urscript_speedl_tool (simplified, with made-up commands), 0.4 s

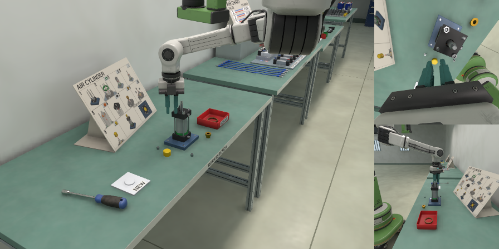R -56 517 1152, 0 100 0, 100 0 4, 19. Base. Camera 684, 0 45 89, 100 -1 0

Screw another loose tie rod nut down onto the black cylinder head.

speedl(in_tool([-0.016, -0.065, 0.128, 0.01, 0.01, -1.63]), a=5)
rq_move(203)
set_base([0.000, 0.000, 0.000])
